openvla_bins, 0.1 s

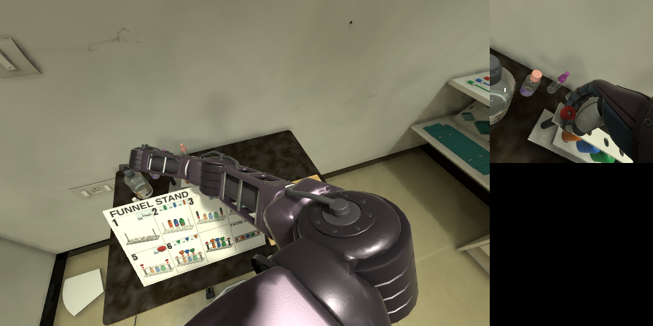R -310 22 755, -1 61 79, -1 -79 61, 21, tips 12 22 104, 20 56 104, 5 57 104, -8 33 51, -18 33 46. Base. Head -42 52. Camera 742, 0 -61 -79

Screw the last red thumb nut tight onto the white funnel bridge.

128 128 128 127 125 123 61 127 123 129 128 131 128 128 130 128 128 128 129 128 128 129 128 128 128 128 128
